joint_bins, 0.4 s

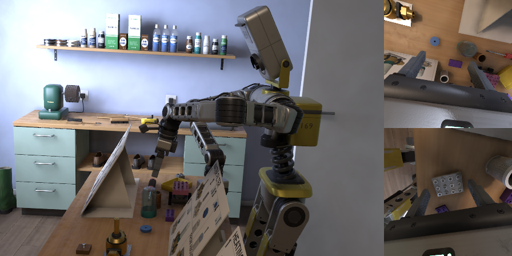R joints 79 -11 -117 92 -102 66 -2, 269 109 32, 0 0 -100, 94 34 0, 81. L joints 105 43 -110 106 -95 70 61, 480 175 213, 24 -1 -97, -4 -100 0, 90. Torso joints 469. Base. Camera 461 1596 706, -7 -97 -23, -100 6 6

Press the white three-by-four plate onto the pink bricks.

120 125 122 119 123 123 125 181 128 128 128 128 128 128 128 209 128 128 128 128
